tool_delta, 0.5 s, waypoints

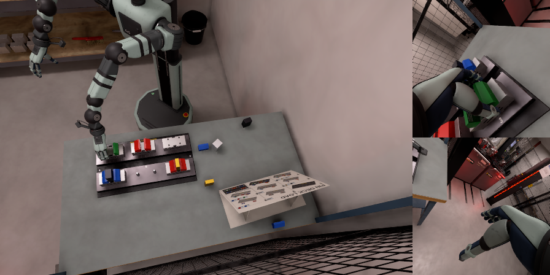R -666 951 760, 0 100 0, -57 0 -82, 81, tips 13 -10 103, 18 89 104, 3 90 105, -11 90 102. L -420 1155 436, 2 100 0, -18 0 98, 67, tips 13 1 105, 18 -79 105, 3 -79 105, -11 -79 102. Base. Camera 2129, 7 91 41, 100 -8 0

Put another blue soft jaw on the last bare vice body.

R500500500 L500500472500500500498t500499500i499501500m500501500r500501500 B500500500
